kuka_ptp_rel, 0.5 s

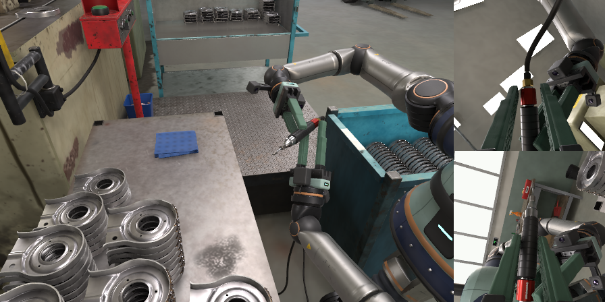R joints 62 91 -64 110 -6 68 -10, 355 -228 1099, 6 99 -11, 17 -11 -98, 22. L joints 55 -9 -89 68 31 59 75, 308 -256 1087, -23 -66 72, 60 -68 -43, 29. Torso joints 305. Camera 596 308 1456, -13 -80 -59, -99 16 0

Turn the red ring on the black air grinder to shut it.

R: PTP_REL {A1 0.50, A2 1.37, A3 1.66, A4 -3.91, A5 -5.99, A6 0.14, A7 3.27}
R: GRIP(0.2)
L: PTP_REL {A1 -0.94, A2 9.08, A3 -0.17, A4 8.13, A5 -0.81, A6 0.99, A7 0.21}
L: GRIP(48.8)
